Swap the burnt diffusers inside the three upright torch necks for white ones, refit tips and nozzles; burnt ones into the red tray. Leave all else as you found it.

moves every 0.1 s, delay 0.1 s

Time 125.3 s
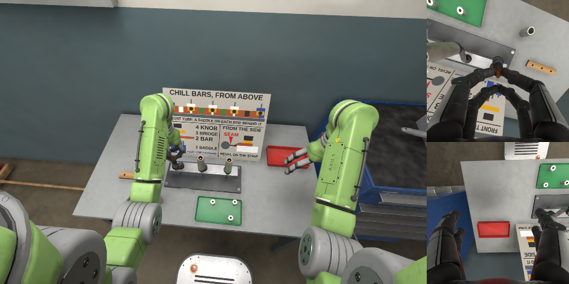C555 R580647327500600500400500509126t518426647i518574647m482574647r482426647e555609259 L458663353500600500403500477007t519511645i518489645m482496646r482504646e452625280 E505555

L498498499501481500500i501541470
L498498499500481500500i501541470
L498498499500481500500i501541470
L498498499500481500500i501541470
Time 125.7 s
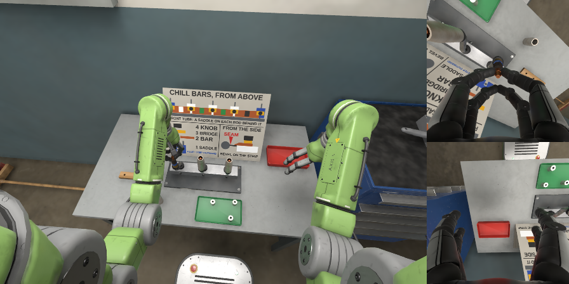C555 R580647327500600500400500509126t518426647i518574647m482574647r482426647e555609259 L457663352500600500413500450007t518511645i518489645m482496646r482504646e452627279 E505555

L498498499500481500500i501541470
L498498499500481500500i501541470
L498498499500481500500i501541470
L498498498500481500500i501541470
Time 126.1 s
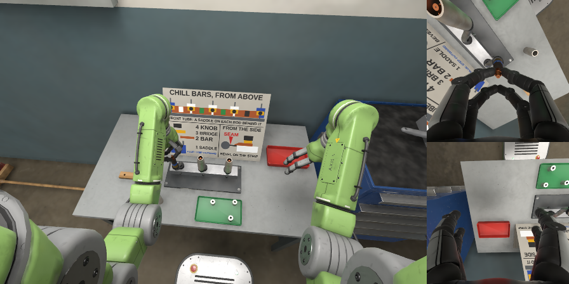C555 R580647327500600500400500509126t518426647i518574647m482574647r482426647e555609259 L456663352500600500431500428007t518511645i518489645m482496646r482504646e452628280 E505555

L498497498501481500500i501541470
L498497498501483500500i501541470
L499497498500486500500i501541470
L499498499500490500500i501541470
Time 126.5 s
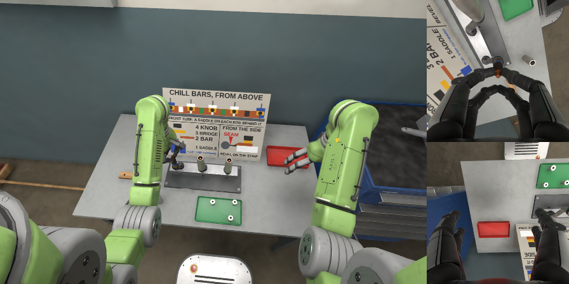C555 R579647327500600500400500509126t518426647i518574647m482574647r482426647e555609259 L455663350499600500452500412007t518511645i518489645m482496646r482504646e452628278 E505555

L499498499500493500500i501541470
Li501541470
Li501542470
Li501541470
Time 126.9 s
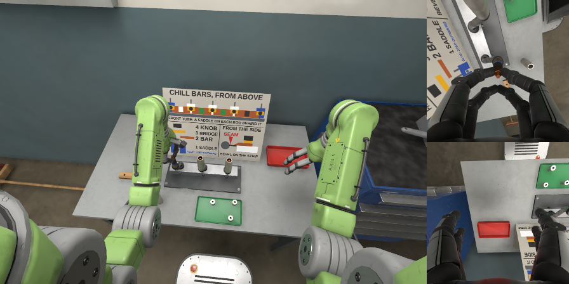C555 R579647327500600500400500509126t518426647i518574647m482574647r482426647e555609259 L455663350499600500460499408007t518511645i518489645m482496646r482504646e451628278 E505555

Li501541470
Li501541470
Li501541470
Li501541470
Li501541470
Li501541470
Li501541470
L500499499i501541470
Li501541470
Li501541470
Li501541470
Lt500475485i501537475m500539470r500461470
Lt500489495i501517492m500519490r500481490
Lt500501500i500500501m500500501r500500501
Lt500501500i500499500m500499500r500501500
Lt500501499i500499499m500499499r500501499
Lt500501500i500498500m500499499r500501499
Lt500504500i500496500m500496499r500504499
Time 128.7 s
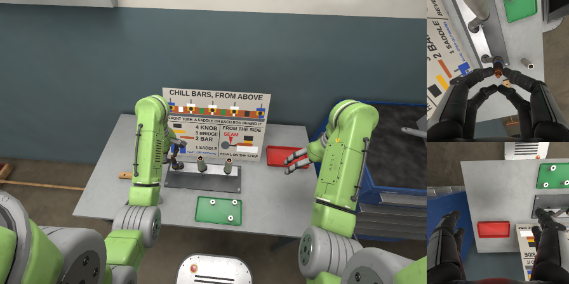C555 R579648327500600500400500509126t518426647i518574647m482574647r482426647e555609259 L455662350499600500460500408012t518514645i518486645m482493647r482507647e451628278 E505555

Lt500508501i500492501m500488500r500512500
Lt500506501
Lt500502501i500497501
Lm500496500r500504500
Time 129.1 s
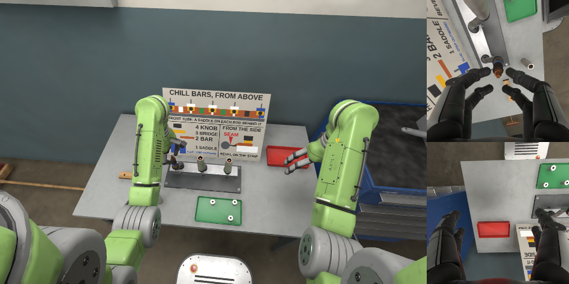C555 R579648327500600500400500509126t518426647i518574647m482574647r482426647e555609259 L455662350499600500460500408026t518521646i518479646m482483646r482517646e451628278 E505555

L500499500500502500500t500499500
L500498501500505500500i500501500
L500498501501508500500
L500498501501511500500
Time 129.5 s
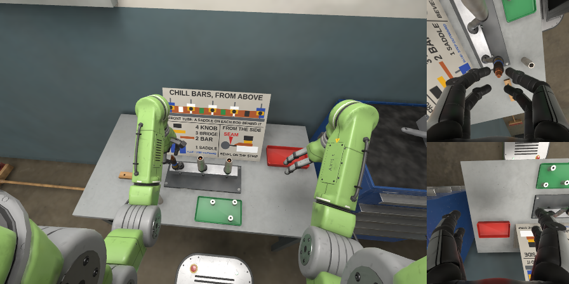C555 R579648327500600500400500509126t518426647i518574647m482574647r482426647e555609259 L455662351499600500455500410025t518520646i518480646m482480646r482520646e451628278 E505555

L501499501500514500500
L501499501500517500500
L501500501500518500500
L501500501500518500500
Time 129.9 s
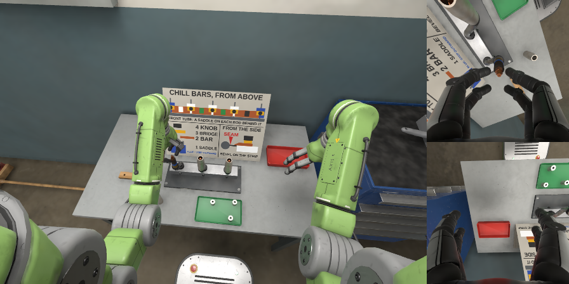C555 R579647327500600500400500509126t518426647i518574647m482574647r482426647e555609259 L455662351499600500436500423025t518520646i518480646m482480646r482520646e452627279 E505555

L502499501500519500500
L502500501500519500500
L502500501500518500500
L502499501500518499500
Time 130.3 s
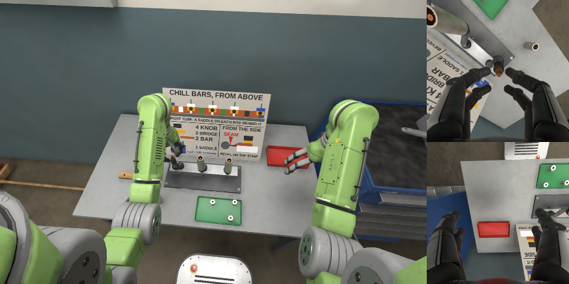C555 R579648327500600500400500509126t518426647i518574647m482574647r482426647e555609259 L456662352500600500417500444025t518520646i518480646m482480646r482520646e452626279 E505555

L502499500500518500500
L502499499500518500500
L503499499500519500500
L503499500500519500500
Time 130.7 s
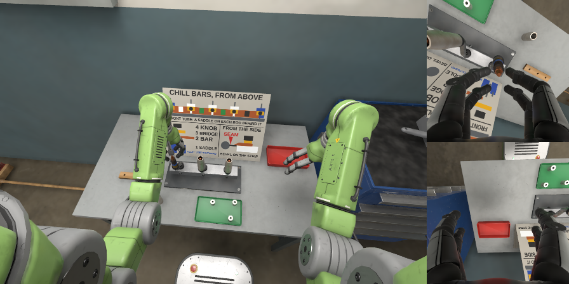C555 R579648327500600500400500509126t518426647i518574647m482574647r482426647e555609259 L458662353500600500405500469025t518520646i518480646m482480646r482520646e452624280 E505555

L502499499500518500500
L502499499501518500500
L503499499501519500500
L503498499500519500500
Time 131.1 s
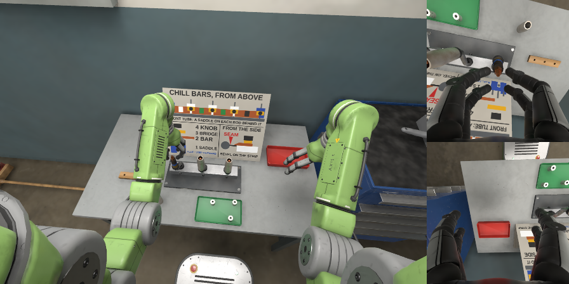C555 R579648327500600500400500509126t518426647i518574647m482574647r482426647e555609259 L459662353500600500400500497025t518520646i518480646m482480646r482520646e452623279 E505555

L502499499500518500500
L503500499500518500500
L503499499500518500500
L503499498500518500500
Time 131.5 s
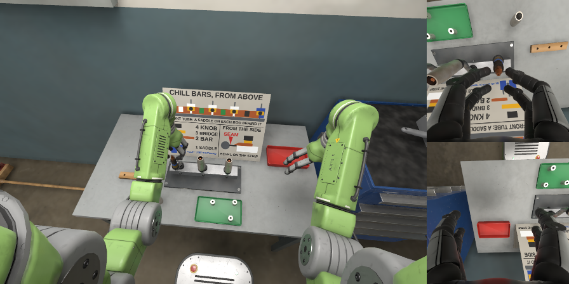C555 R579647327500600500400500509126t518426647i518574647m482574647r482426647e555609259 L460662353500600500403500525025t518520646i518480646m482480646r482520646e453622279 E505555

L502499498500519500500
L502499498500519500500
L502500497500518499500
L502500497500518499500
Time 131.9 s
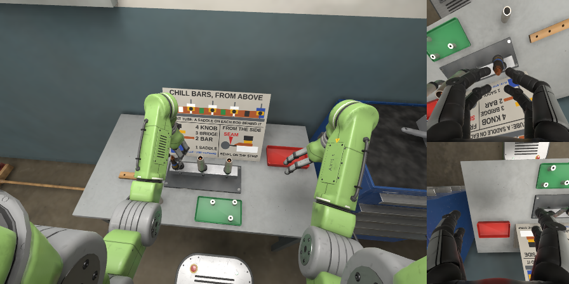C555 R579647327500600500400500509126t518426647i518574647m482574647r482426647e555609259 L462662352500600500414500551025t518520646i518480646m482480646r482520646e453621278 E505555

L502500497500518500500
L502499497500519500500
L502499496500519500500
L502499496500518500500
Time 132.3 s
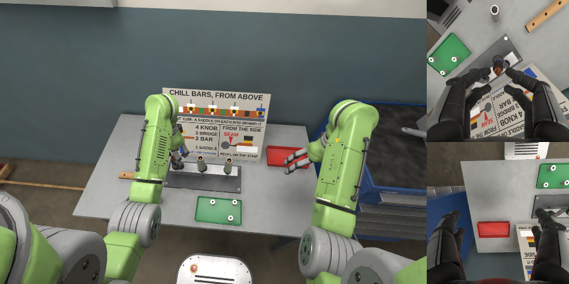C555 R579648327500600500400500509126t518426647i518574647m482574647r482426647e555609259 L462662351501600500432501574025t518520646i518480646m482480646r482520646e453620277 E505555

L501499497500518500500
L501500497500518500500
L501500497501518500500
L501500497501519500500
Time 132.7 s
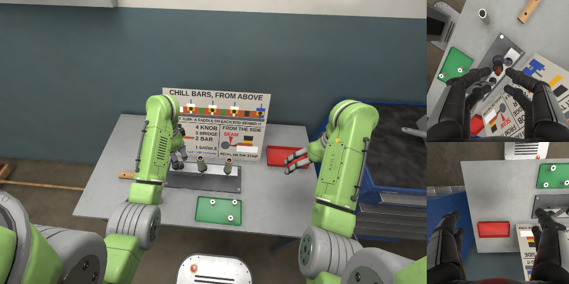C555 R579648327500600500400500509126t518426647i518574647m482574647r482426647e555609259 L463662350500600500455500589025t518520646i518480646m482480646r482520646e453618276 E505555

L501499496500519500500
L500499496500518500500
L500499496500518500500
L500499496500518500500
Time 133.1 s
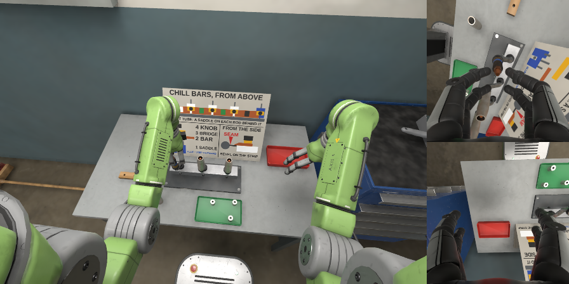C555 R579648327500600500400500509126t518426647i518574647m482574647r482426647e555609259 L464662349500600500482500598025t518520646i518480646m482480646r482520646e453617275 E505555

L500500496500519500500
L500500496500519500500
L500500496500518500500
L499499496500518500500
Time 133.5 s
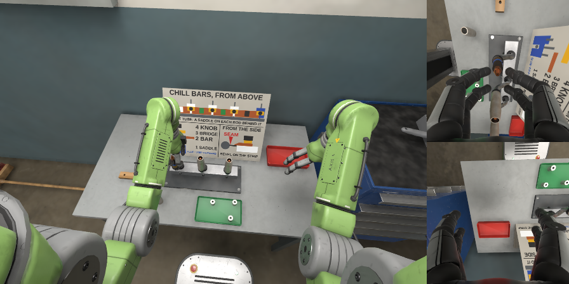C555 R579648327500600500400500509126t518426647i518574647m482574647r482426647e555609259 L464662348500600500511500599025t518520646i518480646m482480646r482520646e453616273 E505555

L499499496500518500500
L499499497500518500500
L499500496500519500500
L498499497500519500500
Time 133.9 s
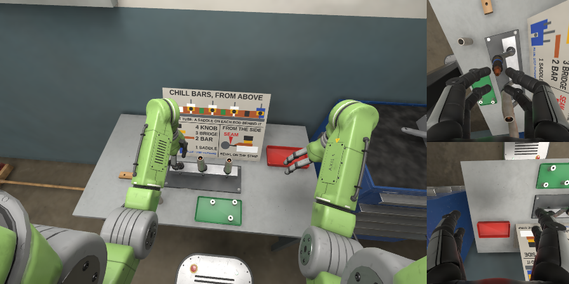C555 R579647327500600500400500509126t518426647i518574647m482574647r482426647e555609259 L463662347500600500538500593025t518520646i518480646m482480646r482520646e453615272 E505555

L498499497500518500500
Re500501501 L498499496500518500500e499493497
L498499496500518500500e499496497
L498499497500518500500e499499498
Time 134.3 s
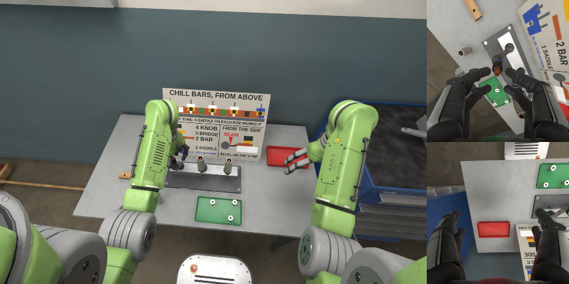C555 R579648327500600500400500509126t518426647i518574647m482574647r482426647e555610259 L463662345500600500562500578025t518520646i518480646m482480646r482520646e453614271 E505555

L497500496500519500500e499501498
L497500497500519500500e499500498
L498500497500518500500e499501499
L498499498500518500500e500503500
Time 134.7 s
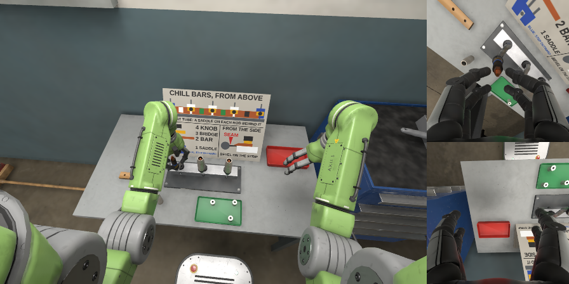C555 R579648327500600500400500509126t518426647i518574647m482574647r482426647e555610259 L461663344500600499582500557025t518520646i518480646m482480646r482520646e452613270 E505555

L497499498500518500500e499502499
L497499498500519500500
L497500498500519500500
L497500498500518500500
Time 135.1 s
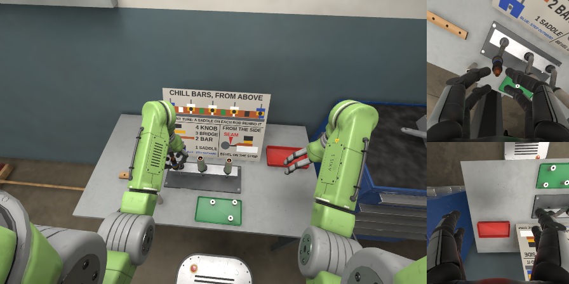C555 R579648327500600500400500509126t518426647i518574647m482574647r482426647e555610259 L460662344500600499595501532025t518520646i518480646m482480646r482520646e452613269 E505555

L497499499500516500500e499503501
L498499499500513500500e500505501
L499499499500510500500
L498499499500508500500
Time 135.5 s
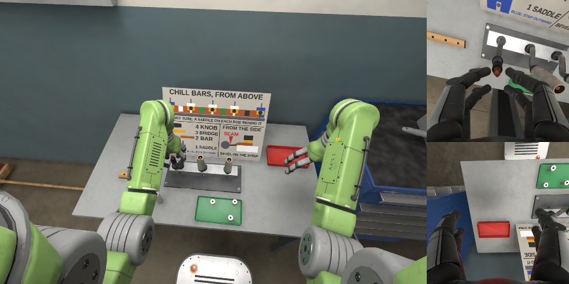C555 R579647327500600500400500509126t518426647i518574647m482574647r482426647e555609259 L459661344500600500600500510025t518520646i518480646m482480646r482520646e452613269 E505555

hold
hold
hold
L500500499
L500501498t500498500i500502500m500502500r500498500
